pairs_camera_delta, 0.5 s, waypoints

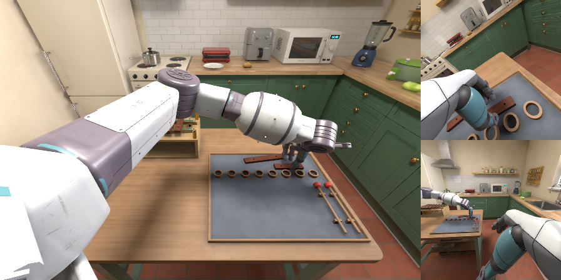R 585 326 -62, -47 47 75, 33 -69 64, 119, tips 21 -13 152, 30 130 154, 6 130 155. L 350 93 738, 0 79 62, 0 62 -79, 32, tips 22 -32 153, 34 -84 155, 9 -84 155. Base. Head 40 38. Camera 1372, 0 -79 -61

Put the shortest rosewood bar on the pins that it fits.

R: position x=+1 y=+0 z=+0 rotation rx=-0.1 ry=+0.4 rz=+0.2 thumb thumb_x=+0 thumb_y=+0 thumb_z=+0 index index_x=+0 index_y=+0 index_z=+0 middle middle_x=+0 middle_y=+0 middle_z=+0 | L: position x=+0 y=+15 z=+14 rotation rx=-0.1 ry=+0.3 rz=+0.3 grip=+1 thumb thumb_x=+0 thumb_y=+0 thumb_z=+0 index index_x=+0 index_y=+0 index_z=+0 middle middle_x=+0 middle_y=+0 middle_z=+0 | base forward=+0 left=+0 turn_left=+0.0
